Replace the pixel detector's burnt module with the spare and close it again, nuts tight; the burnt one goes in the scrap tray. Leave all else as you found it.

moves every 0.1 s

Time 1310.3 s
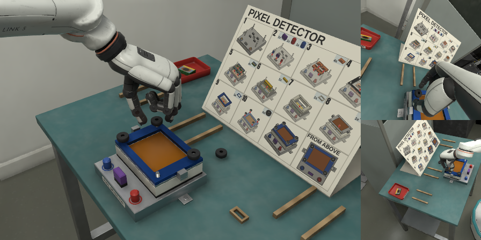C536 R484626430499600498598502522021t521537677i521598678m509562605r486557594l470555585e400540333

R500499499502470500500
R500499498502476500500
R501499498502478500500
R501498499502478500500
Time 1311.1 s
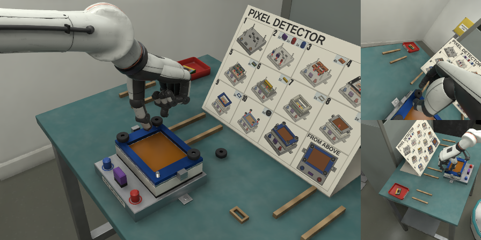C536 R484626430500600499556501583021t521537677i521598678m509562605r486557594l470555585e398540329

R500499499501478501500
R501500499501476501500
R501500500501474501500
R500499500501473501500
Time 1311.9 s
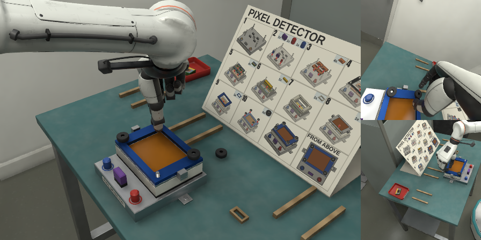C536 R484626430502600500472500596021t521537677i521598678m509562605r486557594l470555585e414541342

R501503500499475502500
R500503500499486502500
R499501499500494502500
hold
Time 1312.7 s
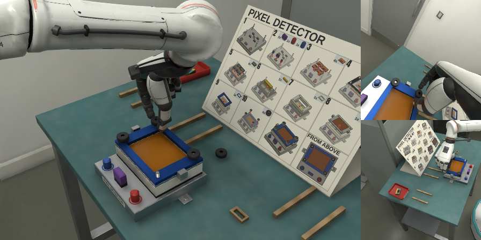C536 R484627430500600500449500586015t521540677i522593678m509562605r486557594l470555585e422544347

Rt500504500i500494500
Rt500504500i500493500
Rt500504500i500493500
Rt501502499i501495498r500500499
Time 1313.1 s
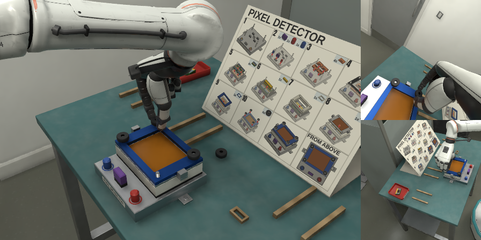C536 R484627430500600500449500586010t521543677i522588679m509562605r486557594l470555585e422544347

Rt501506498i502492497m500500497r500500497l500501498
R500500499t501510497i502489496m500499495r500500496l501500496
Rm500500495r500500496l501501496
R500499499500504500500i501490497m500500495r500500496l501501496
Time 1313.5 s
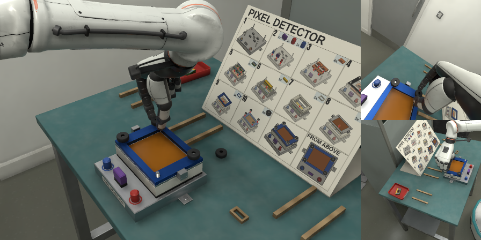C536 R484627430500600500449500586009t521544676i522587678m509562602r486557591l470556582e422544347

R500499499500511500500m500500495r500500496l501501496
R500499499500519499500m500500496r500501496l500501497
R500500499500526499500m500500496r500501496l500501497
R500499499500530499500m500500496r500501496l500501497
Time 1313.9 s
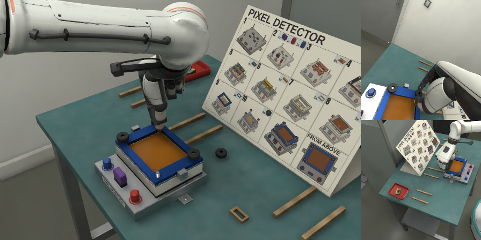C536 R484627430500600500474500597009t521544676i522587678m509562596r486558585l470558576e415542342

R500499499500532499500m500500496r500501496l500501497
R500499498501532499500m500500496l500501497
R500499498501530499500t502509498m500501497r499502498
R500499498500528499500
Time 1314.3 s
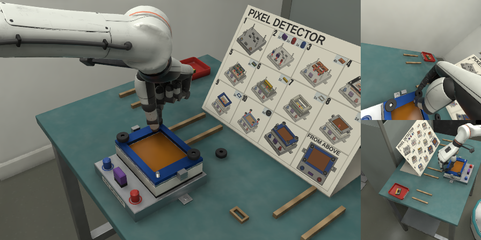C536 R484627430498600500522500598009t521545676i522587678m509563590r486559581l469559573e404540335

R500499498500526499500
R499499499500525498500t502508498m500501499r500502499
R499499499499523498500
R499500499499522499500
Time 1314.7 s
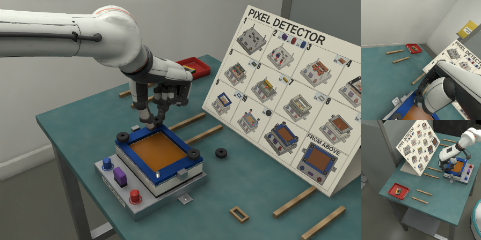C536 R484627430499600500557501582009t521545676i522587678m509564589r486561580l469559572e398540330

R499500499500522499500
R499499499500522499500
R499499499499522499500
R499500499499523500500
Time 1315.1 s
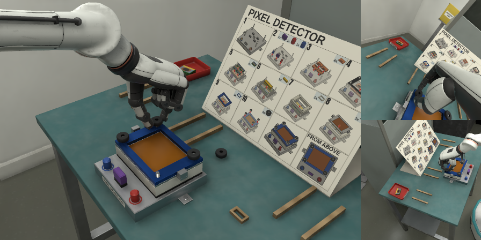C536 R484627431499600501581500559009t521545676i522587678m510564589r486561580l469559572e397540328

R500500499499526500500
R500499499499529500500
R500499499499531499500
R500500500498532500500
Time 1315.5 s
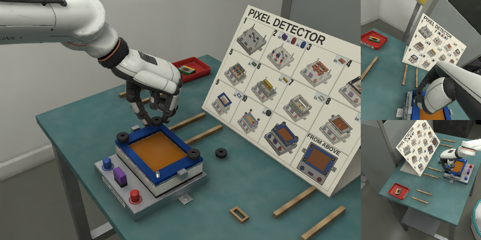C536 R485627430499600502598500520009t521545676i522587678m510564589r486561580l469559572e400540332

R499500500498532500500
R499499500498532500500
R500500500499531500500
R500500500499532501500
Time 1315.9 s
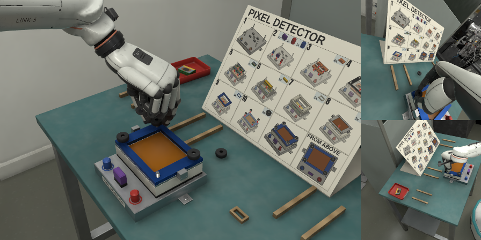C536 R485627430500600502596501472009t521545676i522587678m510564589r486561580l469559572e406541343

R500500500498532501500
R500500500498531501500
R499500500499532501500
R499500500499532501500
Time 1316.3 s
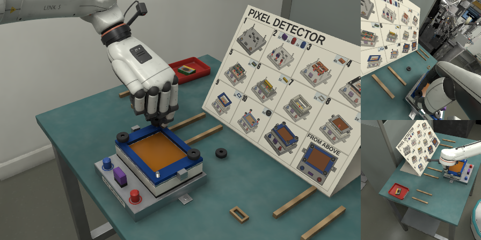C536 R485627430500600501576501435009t521545676i522587678m510564589r486561580l469559572e412544357

R500500500499531501500
R500500499499531501500
R499500499500525501500
R499501500500518501500
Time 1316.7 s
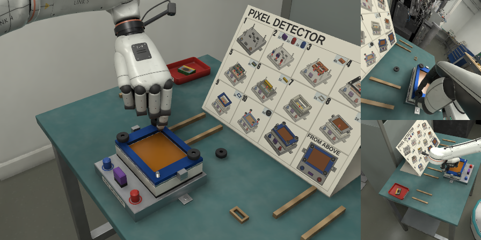C536 R485627430501600501535501406009t521545676i522587678m510564589r486561580l469559572e419550368

R499500499500510501500
hold
R499500500
hold
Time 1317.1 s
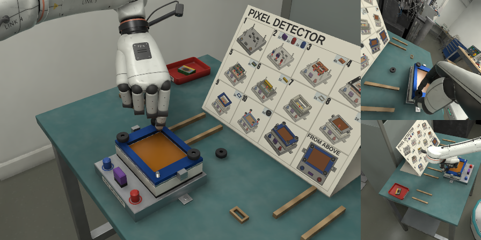C536 R485627430500600501527501404009t521545676i522587678m510564589r486561580l469559572e421551370

hold
R500499499
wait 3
Rt502505499i501494498
Rt500501500i500499500
Rt500499500i500501500
Rt500498500i500501500
Rt500498500i500502500
Rt500497500i499502500
Rt500494500i499507500m500498504r500498503l500499502
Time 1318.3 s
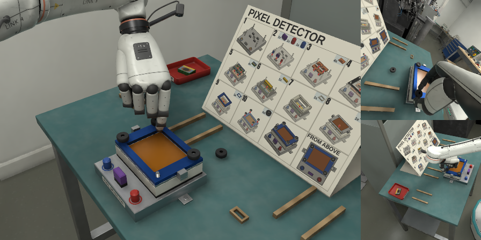C536 R485627430500600501527501404014t521542676i522590678m509564589r486561580l469559572e421551370

Rm500499506r500497505l500498505
Rt501497500m500497507r500496506l501496506
Rm499499509r500498508l501498507
R499498499500497500500m499501506l501500505
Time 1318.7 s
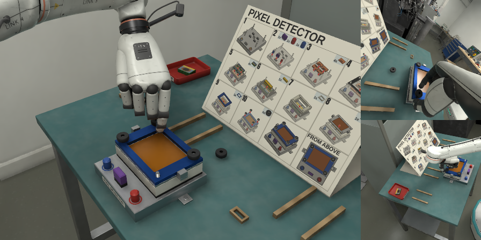C536 R485627430500600501527501404020t521537676i521597678m509561598r486557588l469555579e421551370

R499496499500491500500m500501506r500501505l500501504
R499494499500482500500m500500503r500500503l500500503
R500496499500468500500m500500503r500500503
R500498499500456500500m500501503
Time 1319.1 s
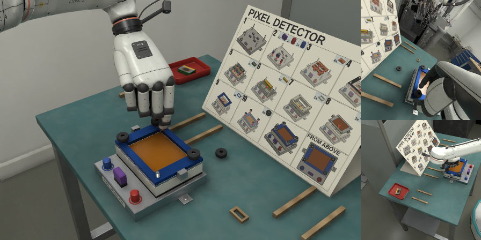C536 R485626430499600500554501416021t521537676i521597679m509561603r486557593l469555584e416547364

R499498498501451499500
R499498498501451499500
R499498498501451499500
R500498499502452499500
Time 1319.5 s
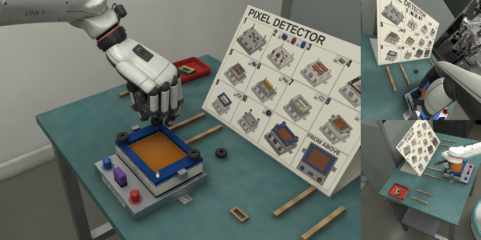C536 R485626430498600499594501466022t521537676i521597679m509562606r486557594l469555584e406541344

R500498498502456499500
R500498498502461499500
R499499498502465500500
R500499498502471500500
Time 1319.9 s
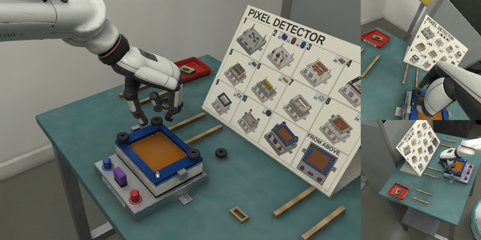C536 R484626430499600498593502536022t521537676i521597679m509562606r486557594l469555584e399540331

R501498499502476499500
R501498499502478500500
R500499499502478500500
R501499498502478500500
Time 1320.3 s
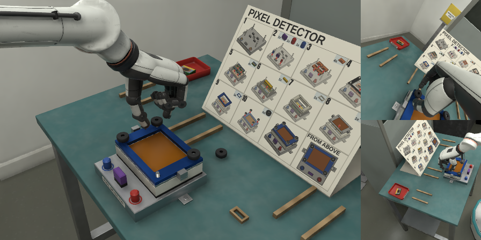C536 R484626430500600499575501567022t521537676i521597679m509562606r486557594l469555584e397540328

R501499498501478500500
R501500499501478500500
R501500500501478501500
R501499500501478501500
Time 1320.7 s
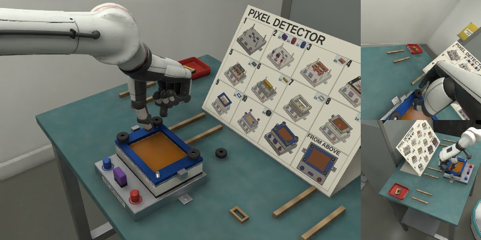C536 R484626430501600499551501586022t521537676i521597679m509562606r486557594l469555584e398540330

R500499499501476501500
R500499499501473501500
R501500500501473501500
R501500500500471501500
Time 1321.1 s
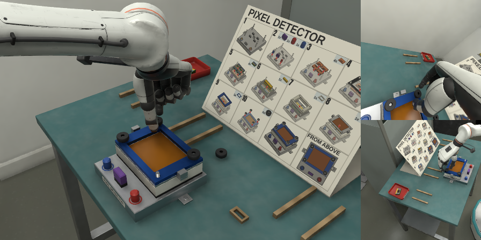C536 R484626430501600500511500599022t521537676i521597679m509562606r486557594l469555584e405540336

R500500500500466501500
R500500500500462501500
R501501499500468502500
R501503499499477502500
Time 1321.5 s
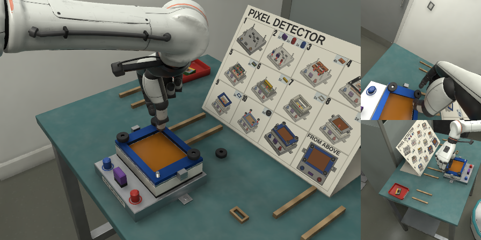C536 R484626430502600501460500592022t521537676i521597679m509562606r486557594l469555584e418542344

R500503499499487502500
hold
R499499499500499501500
R499499499i500497499
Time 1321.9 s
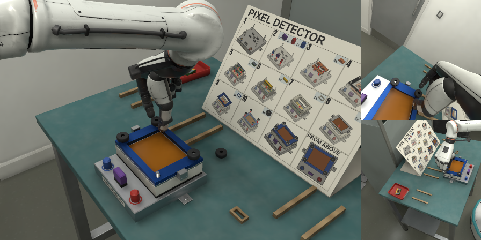C536 R484627430500600500449500586022t521537676i521597679m509562606r486557594l469555584e422544347

Rt500504500i500493499
Ri500494500
hold
Rt500503500i500496500
